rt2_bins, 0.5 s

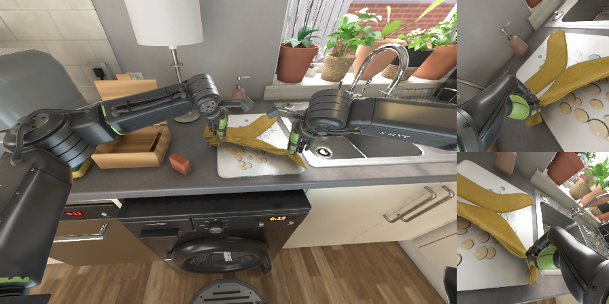R 470 -232 58, 3 -1 -100, 93 -36 3, 0, tips 14 38 126, 22 49 125, 2 47 125, -13 47 122, -28 49 110. L 561 -7 60, 3 0 -100, -97 24 -3, 0, tips 15 -35 126, 21 -50 125, 4 -50 126, -12 -47 122, -27 -49 109. Base. Head -3 42. Camera 106 -6 386, 74 -4 -67, -5 -100 0

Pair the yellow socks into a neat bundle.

0 162 123 171 126 124 155 255 128 128 128 128 128 128 128 128 128 128 128 128 128 128 128 139 129 171 127 125 146 255 128 128 128 128 128 128 128 128 128 128 128 128 128 128 128 128 128 128 128 128
